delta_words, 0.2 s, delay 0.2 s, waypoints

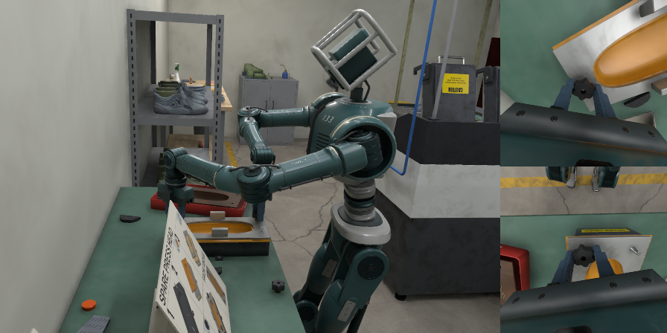R 60 602 1315, 0 100 1, 33 1 -94, 36. L -204 600 1234, -1 100 1, 85 1 -53, 36. Base. Camera 697, 2 31 95, 100 -6 0

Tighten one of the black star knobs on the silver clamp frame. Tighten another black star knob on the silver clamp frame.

R right 0 cw 28 tipleft 1 close 36 L up 1 away 1 cw 28 close 36 B500500500
